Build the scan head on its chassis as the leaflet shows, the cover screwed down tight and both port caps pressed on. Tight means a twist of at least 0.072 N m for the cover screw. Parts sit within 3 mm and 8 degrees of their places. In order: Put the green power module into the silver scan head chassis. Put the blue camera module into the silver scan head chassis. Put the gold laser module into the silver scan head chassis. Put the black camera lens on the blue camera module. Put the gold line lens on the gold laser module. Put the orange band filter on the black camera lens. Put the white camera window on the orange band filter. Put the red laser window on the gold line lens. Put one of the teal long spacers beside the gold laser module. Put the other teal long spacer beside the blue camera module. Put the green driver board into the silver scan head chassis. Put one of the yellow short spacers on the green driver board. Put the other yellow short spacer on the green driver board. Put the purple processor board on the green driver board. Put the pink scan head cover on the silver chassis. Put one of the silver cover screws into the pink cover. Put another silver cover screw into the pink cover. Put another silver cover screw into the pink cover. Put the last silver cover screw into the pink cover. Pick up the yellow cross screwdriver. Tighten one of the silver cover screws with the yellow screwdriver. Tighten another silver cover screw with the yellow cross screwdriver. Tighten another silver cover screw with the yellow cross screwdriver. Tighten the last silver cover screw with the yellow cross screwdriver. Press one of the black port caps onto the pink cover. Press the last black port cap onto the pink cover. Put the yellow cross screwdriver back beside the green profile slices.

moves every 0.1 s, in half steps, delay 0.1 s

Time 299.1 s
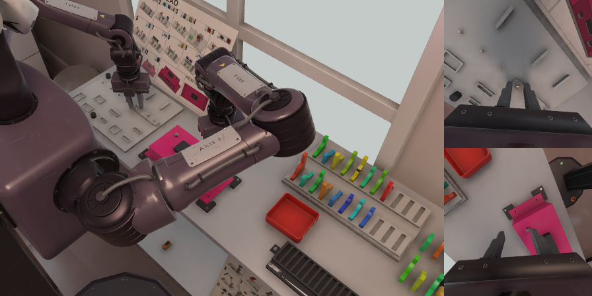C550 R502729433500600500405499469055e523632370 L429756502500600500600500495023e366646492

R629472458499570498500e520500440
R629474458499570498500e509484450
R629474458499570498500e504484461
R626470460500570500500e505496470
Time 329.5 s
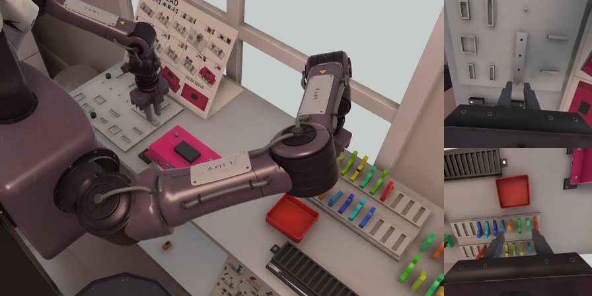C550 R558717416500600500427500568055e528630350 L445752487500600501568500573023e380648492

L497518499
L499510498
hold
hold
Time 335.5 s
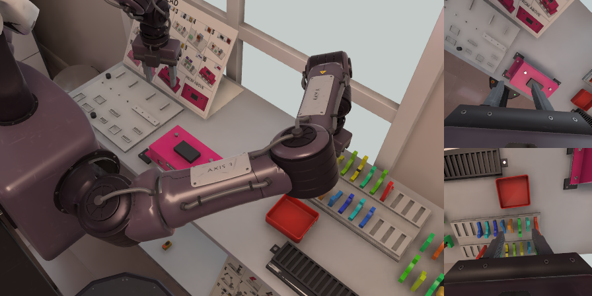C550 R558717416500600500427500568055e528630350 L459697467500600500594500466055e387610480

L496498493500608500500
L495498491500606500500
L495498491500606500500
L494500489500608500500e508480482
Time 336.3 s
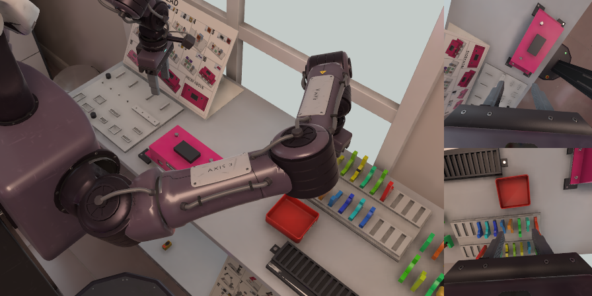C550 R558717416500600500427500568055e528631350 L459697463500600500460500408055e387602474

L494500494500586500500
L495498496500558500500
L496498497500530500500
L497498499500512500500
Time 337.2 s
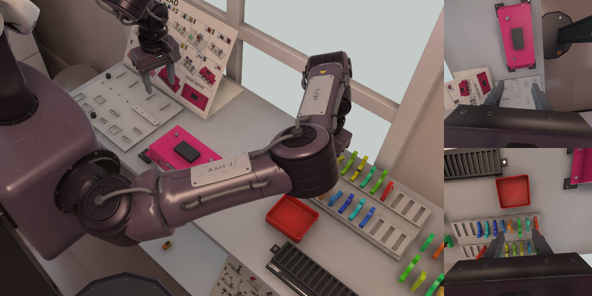C550 R558717416500600500427500568055e528631350 L458697462500600501416500445055e387599471

B500489500
B500481500
B500473500
B501466500
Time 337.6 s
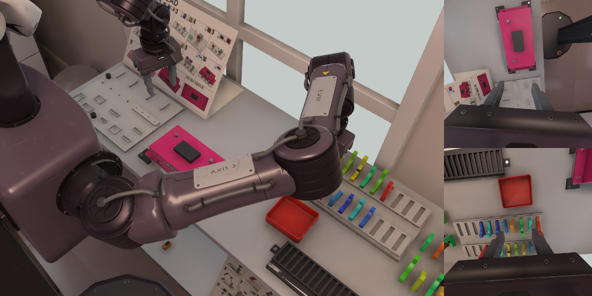C550 R560717414500600499427501568055e532631347 L460697460500600500416500445055e390599468

B501460500
B501454500
B500449500
B500445500
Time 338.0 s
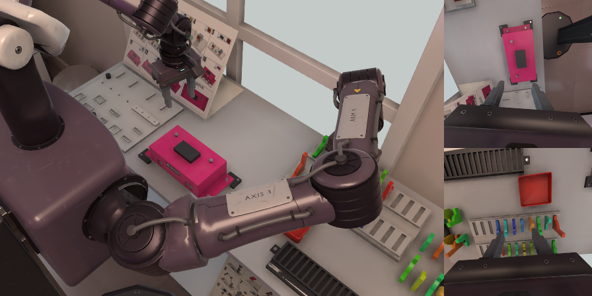C550 R574717401500600499427500568055e544631335 L474697448500600500416500445055e403599456

B501443499
B501441499
B501440500
B501440500
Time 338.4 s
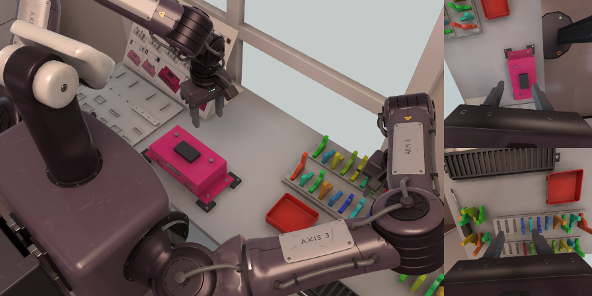C550 R592717384500600500427500568055e563631318 L492697431500600501416500445055e421599439

B501441500
B500444500
B500447500
B500451500
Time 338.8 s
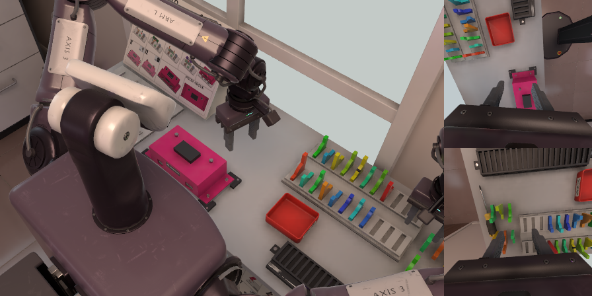C550 R612717366500600500427500568055e582631300 L512697413500600501416500445055e440599421

B501456500
B501462500
B501469500
B500476500
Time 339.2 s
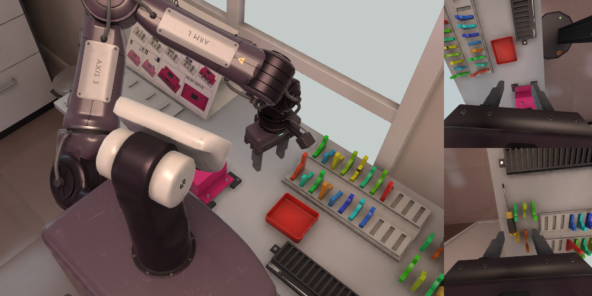C550 R626717353500600500427500568055e596631287 L526697399500600501416500445055e455599408

B500484500
B500491500
hold
hold
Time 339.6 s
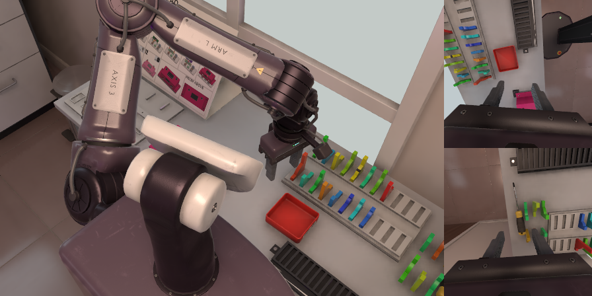C550 R632717347500600500427500568055e602631282 L532697394500600501416500445055e460599403

hold
hold
hold
hold
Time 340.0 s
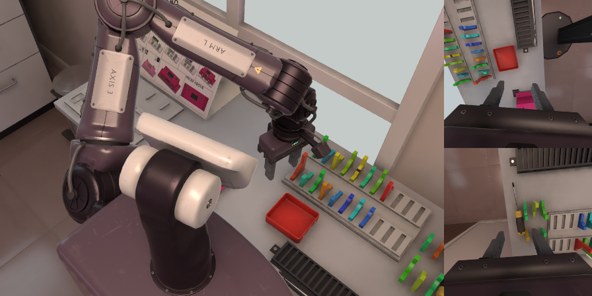C550 R631717348500600500427500568055e602631282 L531697394500600500416500445055e461599403

hold
hold
hold
R496508502500500500492
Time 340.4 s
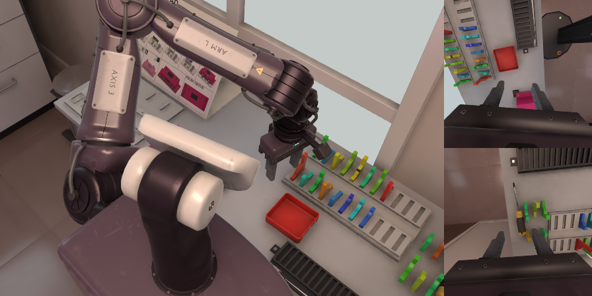C550 R632717347500600500427500568055e602631281 L532697394500600501416500445055e461599402

R500524504501500502500
R503548510505500504500
R507570517507500505500
R508580519507500505500
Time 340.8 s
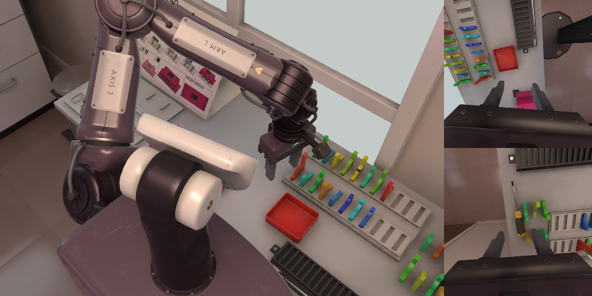C550 R632723349498600501427498568055e602634283 L532697394500600501416500445055e461599402

R507576517506500506500
R504556512505500504500
R499532507
R496512502
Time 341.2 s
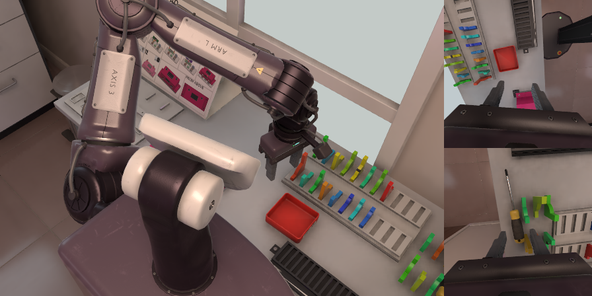C550 R634739353494600505427492568047e603643288 L532697394500600501416500445055e461599402

R497500499502500499500
hold
hold
hold
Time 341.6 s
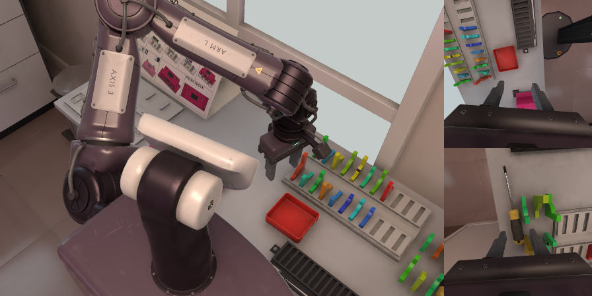C550 R634741353494600506427491568047e603644288 L532697394500600501416500445055e461599402

hold
R496498500
R496496500
hold
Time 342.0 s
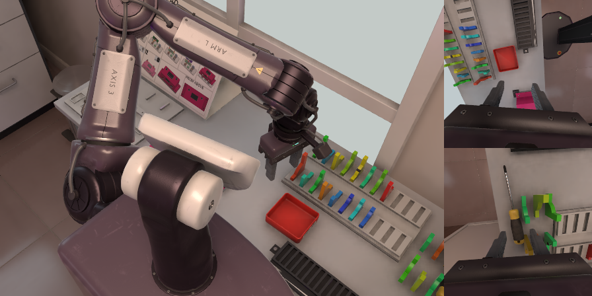C550 R634741353494600506427491568047e603644288 L532697394500600501416500445055e461599402

hold
hold
R497502499
R498508496
R498518496
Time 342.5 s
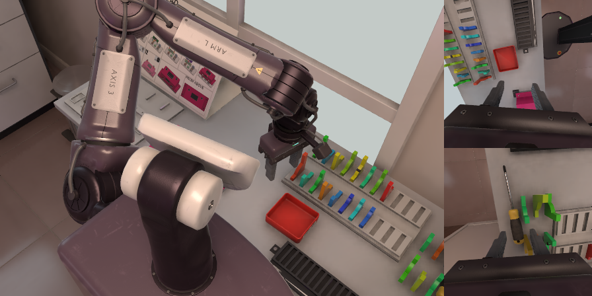C550 R634741353494600506427491568047e603644288 L532697394500600501416500445055e461599402

R498528496e494510519
R497534499e497514520
R496532500
R496534500
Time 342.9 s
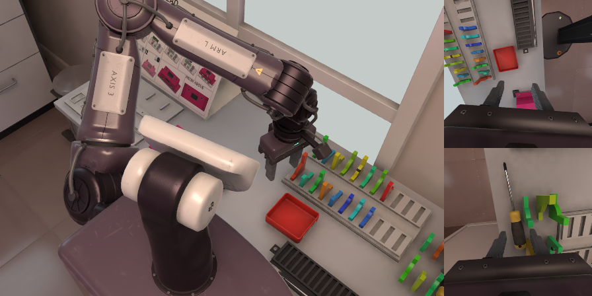C550 R635747353494600506427491568047e603647290 L532697394500600501416500445055e460599402

R496536497
R497534499
R497532499
R497524499
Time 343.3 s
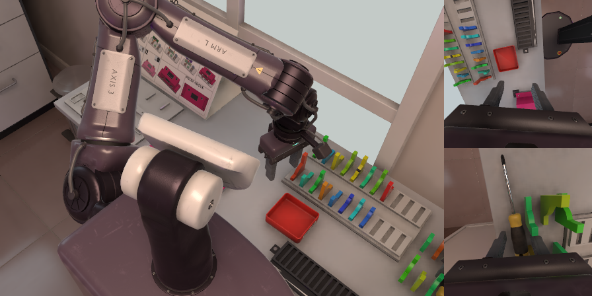C550 R634755353494600506427491568047e602651292 L532697394500600501416500445055e461599403

R497512499
R496504497
hold
hold
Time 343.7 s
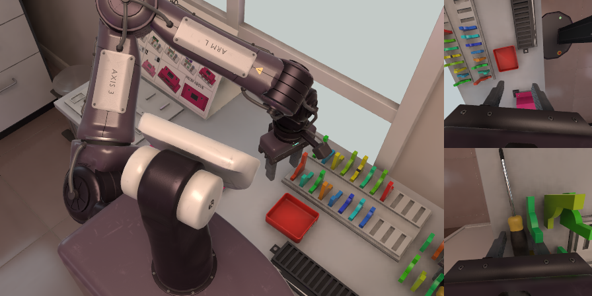C550 R634759353494600506427491568047e602654293 L532697394500600501416500445055e461599403

R497496499500500500460
R497498499500500500460
R497498499500500500460
hold
hold
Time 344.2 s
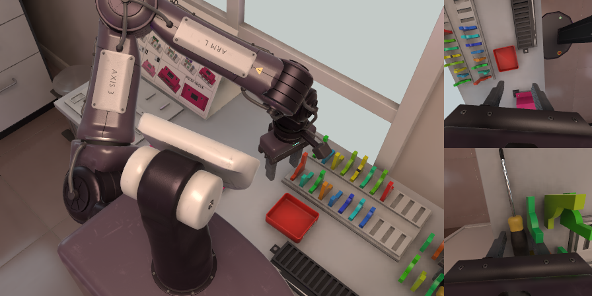C550 R634759353493600506427491568042e602654293 L532697394500600501416500445055e461599403

R496498497500500500465
hold
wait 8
R499494494
R502488492
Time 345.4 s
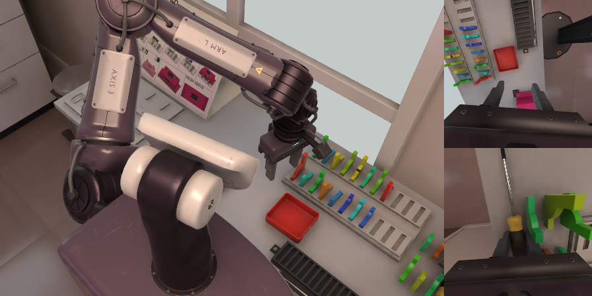C550 R634759353493600506427491568031e602654293 L532697394500600501416500445055e461599403

R503472494
R503456494
R502434495
R500416496
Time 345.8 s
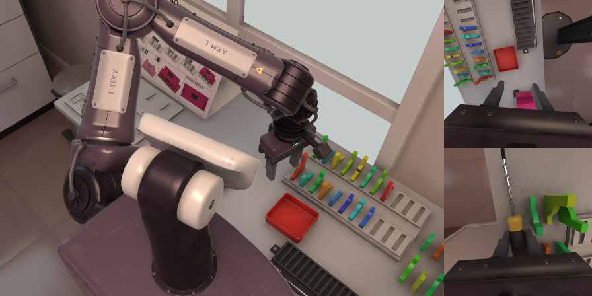C550 R636752351493600506427491568031e603651290 L532697394500600501416500445055e461599403

R498408496e501452488
R495412496502498499500e498452488
R480422501511492499500
R463434506522486499500
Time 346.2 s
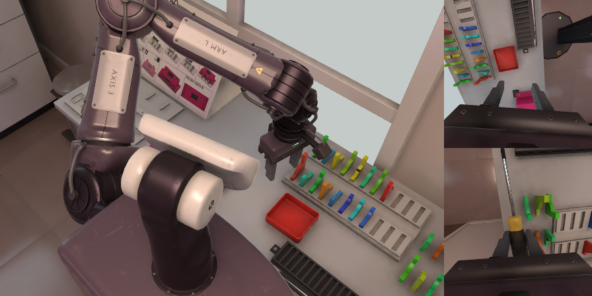C550 R635733351494600508426490566031e603641285 L532697394500600500416500445055e461599402

R441450509536476499500
R422464512549468499500
R413468515555464498500
R409466517556464499500
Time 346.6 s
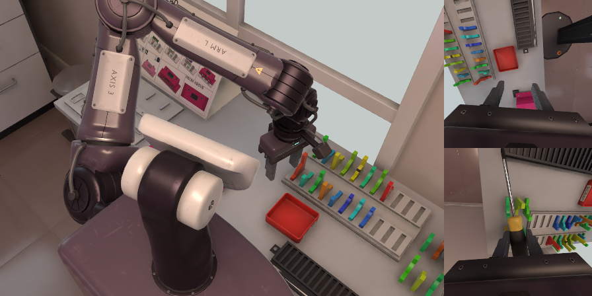C550 R622724354492593536414475545031e604639263 L532697394500600500416500445055e460599402

R406464519558464498500e476530404
R406464519558464498500
R404462515557462497500
R405462513557462497500
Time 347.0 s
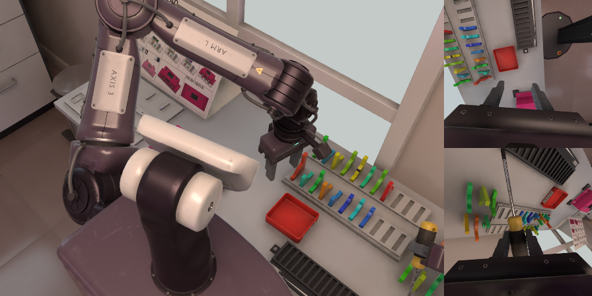C550 R602716357479571567406465507031e598646241 L532697394500600501416500445055e461599403

R405462510558464498500
R404462508558464498500
R404460508557464497500
R405462505557464497500
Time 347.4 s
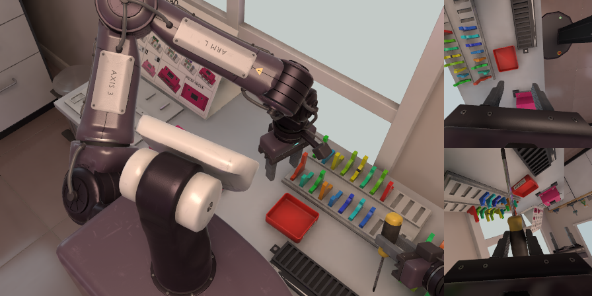C550 R582707360459539583409474468031e594651232 L532697394500600501416500445055e461599403

R413466503553466497500
R423470500545470499500
R447478499530480500500e516504534
R470488500516490500500e512500523
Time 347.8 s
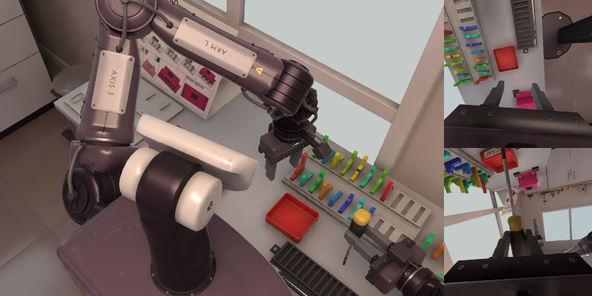C550 R564701361440510580420492441031e596654235 L532697394500600501416500445055e461599403

R487494500506496499500
hold
hold
hold
hold
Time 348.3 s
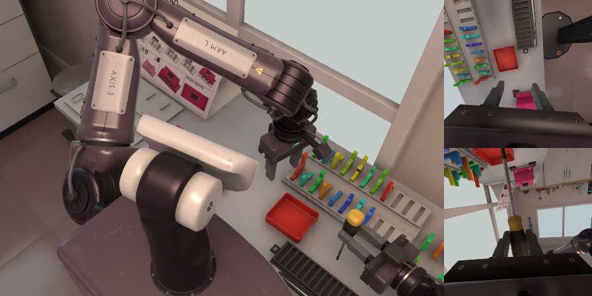C550 R562700361438506578422495438031e597654238 L532697394500600501416500445055e461599402

hold
R498498501
hold
R496498502
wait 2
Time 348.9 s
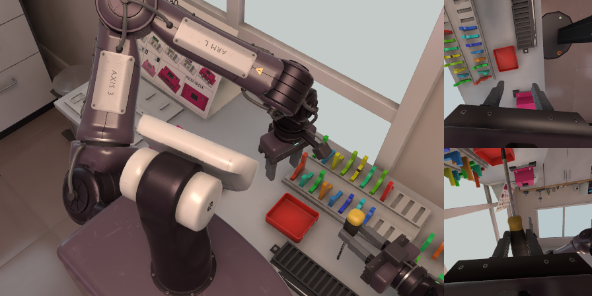C550 R563700361438506578422495438031e597654238 L532697394500600501416500445055e461599402

hold
B500502500
B500508500
B500518500
B500527500
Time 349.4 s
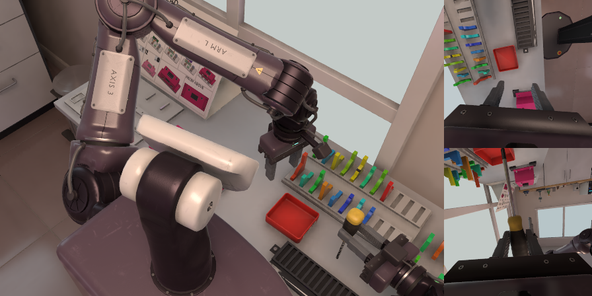C550 R562700361438506578422495438031e596654239 L531697394500600501416500445055e460599403

B500536500
R491498505 B499544500
B499550500
R497498499502500499500 B500555501
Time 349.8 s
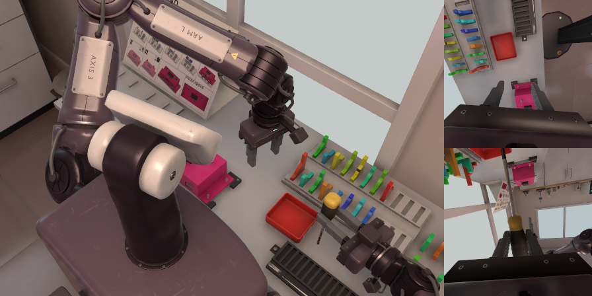C550 R551700372438506578422495438031e585654250 L520697405500600501416500445055e448599414

B500560501
R499500498 B500563500
B499565500
B499566500
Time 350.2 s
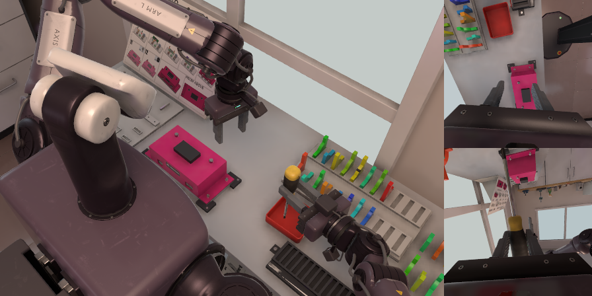C550 R532700390438506578422496438031e566654267 L501697423500600501416500445055e430599431

B500566500
B500563500
B499560501
B499555501
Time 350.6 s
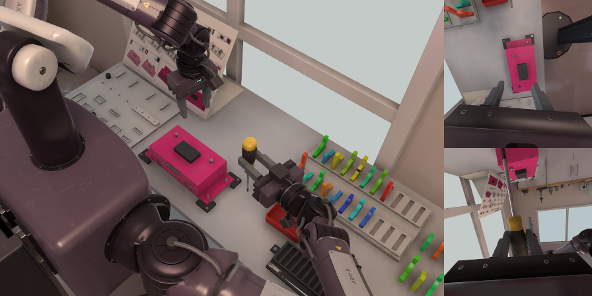C550 R510700410438506578422496438031e545654287 L480697443500600500416500445055e409599451

B500549500
B500542500
B500535500
B500527500
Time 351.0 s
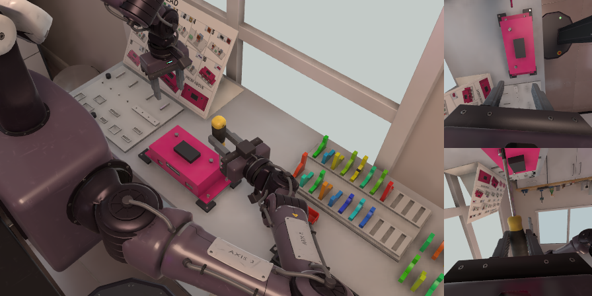C550 R494700425438506578422496438031e529654302 L463697458500600500416500445055e393599466

B500518500
B500508500
hold
hold
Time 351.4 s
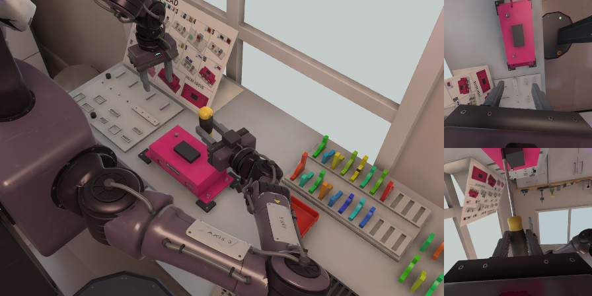C550 R487700432438506578422496438031e523654308 L457697465500600500416500445055e386599472

hold
hold
hold
hold
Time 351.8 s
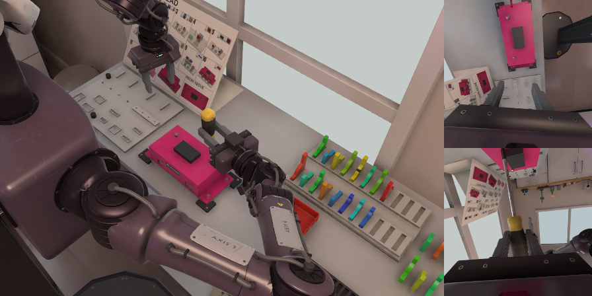C550 R489700430438506578422496438031e523654308 L458697463500600501416500445055e387599472

hold
hold
L506498490
R497498499 L515498481
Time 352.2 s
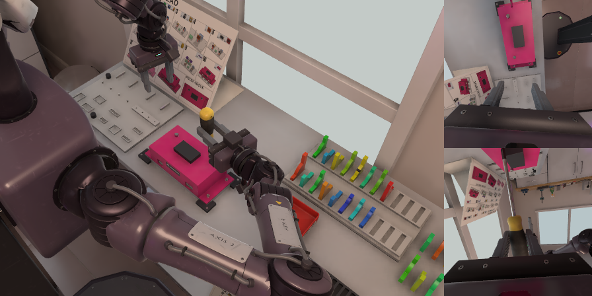C550 R488700431438506578422496438031e523654308 L458697464500600501416500445055e387599472

L534498466
L554498448501500497500
L564498437
L564496434503500496500
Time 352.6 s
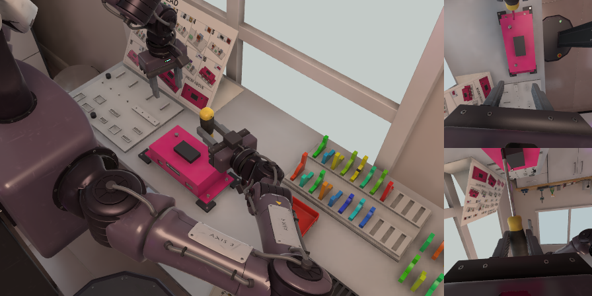C550 R488700431438506578422496438031e523654308 L465696457500600501416501445055e395599469

L562496438
L558496442501498497500
L539498459
L521498475
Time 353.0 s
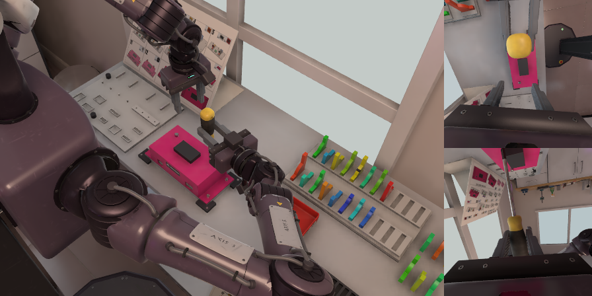C550 R489700431438506578422496438031e523654308 L480696443502600502417503445055e409600462

L506498490
hold
hold
hold
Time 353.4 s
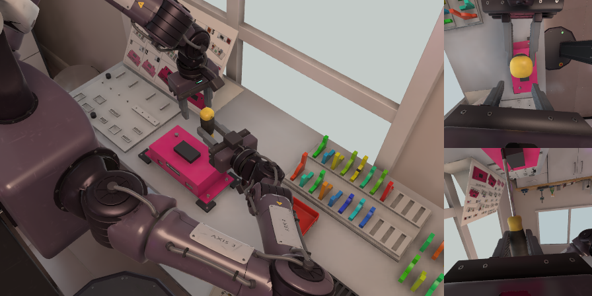C550 R488700431438506578422496438031e523654308 L483696439502600502417503444055e412600460

hold
hold
L500500496499498498500
L505500488499496498500
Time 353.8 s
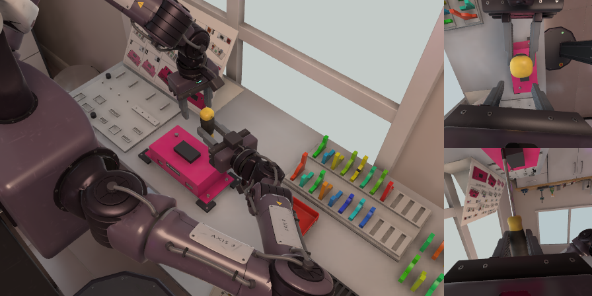C550 R488700431438506578422496438031e523654308 L483696439502600502417503444055e412600460

L511498478499492498500
L517498468501488497500
L518498466502486499500
L518498466500488500500
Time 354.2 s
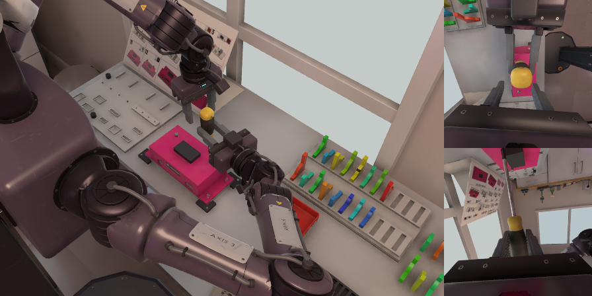C550 R488700431438506578422496438031e523654308 L486696435503600502420504439055e415601458

L514498475499490498500
L506500486499494498500
L499500494
hold
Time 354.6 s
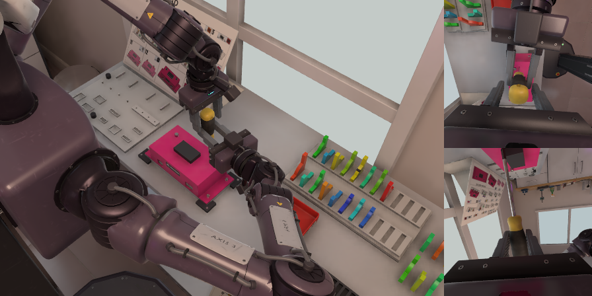C550 R489700431438506578422496438031e523654308 L490696429504600502425504434055e419602455

hold
L497498499500500500460
L497498499500500500460
L496498500500500500460
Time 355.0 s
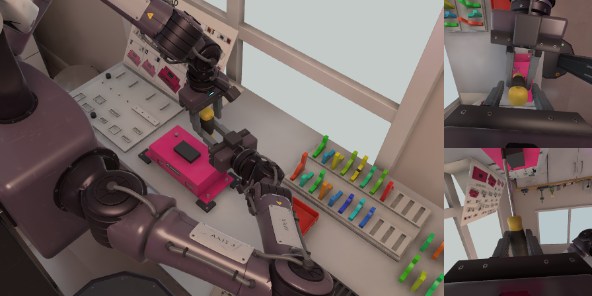C550 R488700431438506578422496438031e523654308 L490696429503600502425504434055e419603455

hold
hold
L497498499500500500460
L497498499500500500468
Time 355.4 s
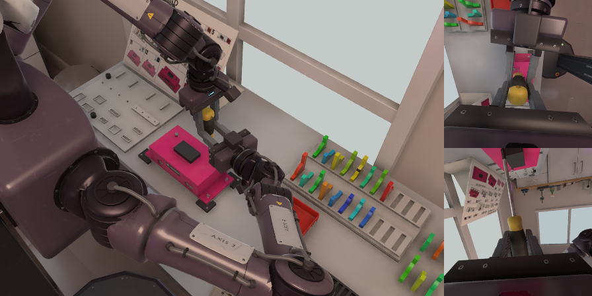C550 R488700431438506578422496438031e523654308 L490696429503600502425504434032e419603455

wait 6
R496498500500500500519
hold
hold
hold
